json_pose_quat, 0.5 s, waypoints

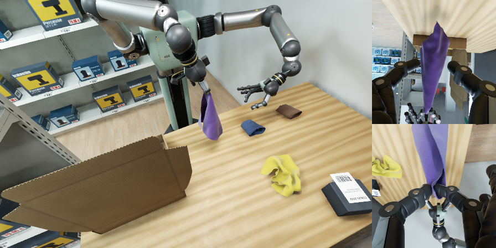R 578 -10 384, -1 34 -94, -100 0 1, 0, tips 0 -10 143, 23 78 145, 0 6 145, -23 77 145. L 580 232 212, 0 -82 -57, 100 0 0, 39, tips 0 29 145, 23 -102 129, 0 -28 147, -23 -101 131. Base. Camera 1082 -229 805, -65 15 -74, 35 93 -12
{"right": {"position": [0.578, -0.010, 0.384], "rotation": [0.120, -0.696, 0.697, 0.123], "gripper": 0.000, "thumb": [0.000, -0.010, 0.143], "index": [0.023, 0.078, 0.145], "middle": [0.000, 0.006, 0.145], "ring": [-0.023, 0.077, 0.145]}, "left": {"position": [0.580, 0.232, 0.212], "rotation": [0.327, 0.627, 0.628, -0.327], "gripper": 0.039, "thumb": [0.000, 0.029, 0.145], "index": [0.023, -0.102, 0.129], "middle": [0.000, -0.028, 0.147], "ring": [-0.023, -0.101, 0.131]}, "base": [0.000, 0.000, 0.000]}

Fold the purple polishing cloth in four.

{"right": {"position": [0.578, -0.010, 0.382], "thumb": [0.000, -0.003, 0.140], "middle": [0.000, -0.006, 0.139]}, "left": {"position": [0.579, 0.231, 0.212], "middle": [0.000, -0.028, 0.146], "ring": [-0.023, -0.104, 0.128]}}
